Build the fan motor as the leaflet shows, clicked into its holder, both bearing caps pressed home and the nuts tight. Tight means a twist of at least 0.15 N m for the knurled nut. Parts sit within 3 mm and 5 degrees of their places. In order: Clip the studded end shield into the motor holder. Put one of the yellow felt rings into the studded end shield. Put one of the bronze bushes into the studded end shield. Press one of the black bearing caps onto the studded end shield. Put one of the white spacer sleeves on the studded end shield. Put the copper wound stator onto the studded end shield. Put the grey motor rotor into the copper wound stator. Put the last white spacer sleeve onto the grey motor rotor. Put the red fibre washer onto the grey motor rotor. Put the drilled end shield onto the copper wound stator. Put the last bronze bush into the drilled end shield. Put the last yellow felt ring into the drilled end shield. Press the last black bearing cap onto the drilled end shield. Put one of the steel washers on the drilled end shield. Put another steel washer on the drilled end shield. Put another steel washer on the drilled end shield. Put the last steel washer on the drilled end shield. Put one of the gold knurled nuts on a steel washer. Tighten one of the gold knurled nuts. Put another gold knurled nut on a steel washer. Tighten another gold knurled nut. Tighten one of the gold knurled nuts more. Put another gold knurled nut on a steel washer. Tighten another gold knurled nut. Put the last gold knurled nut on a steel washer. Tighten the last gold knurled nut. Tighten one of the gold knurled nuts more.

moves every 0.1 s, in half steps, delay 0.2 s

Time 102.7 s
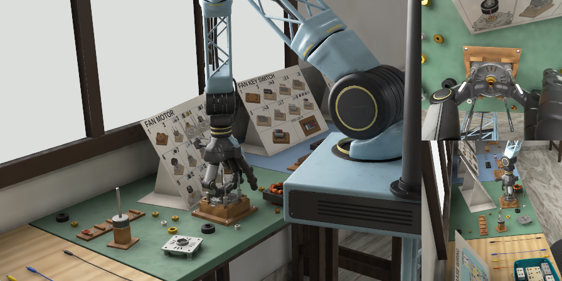C517 R501667669500600499566500575007t500482658i530611668m500512660r470601673e510493620

Rt500499500m500501500
hold
Rt500498500i500501499m500502500r500502499
Rt500495500i500507495m500506500r500512493
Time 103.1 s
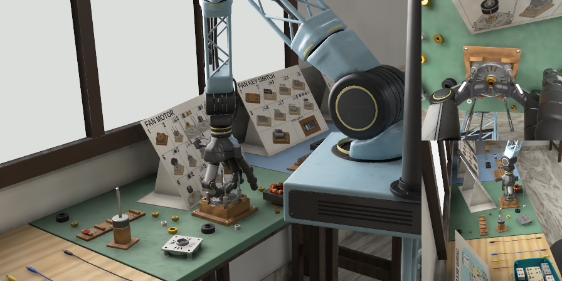C517 R501667669500600499566500575008t500482658i530611668m500513660r470601673e510493620

Rt500493500i500510492m500509500r500516490
Rt500496500i500510492r500516489
Ri500507494m500504500r500512491
Ri500504496r500508494
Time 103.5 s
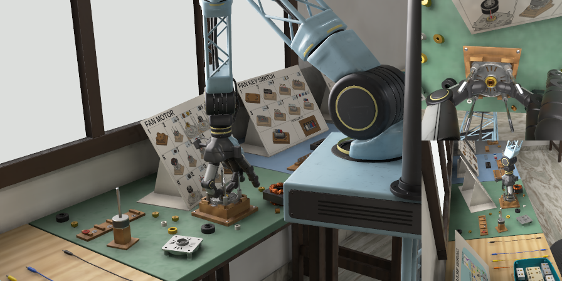C517 R501667669500600499566500575021t500476658i530620661m500520660r470616664e510493620

Rr500504496
Ri500502498
Rr500503497
R500498500r500503497
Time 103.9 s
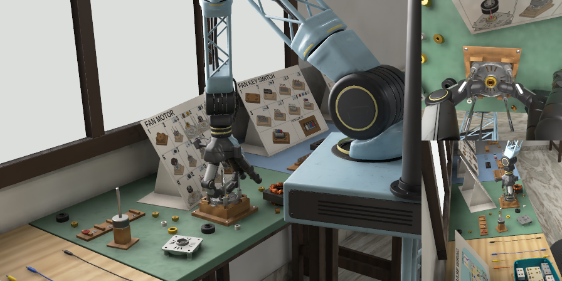C517 R501667669500600499566500575022t500476658i530624658m500522660r470620661e510493620

Rr500503497
R500498500r500503497
R500496500r500503497
R500492500r500503497
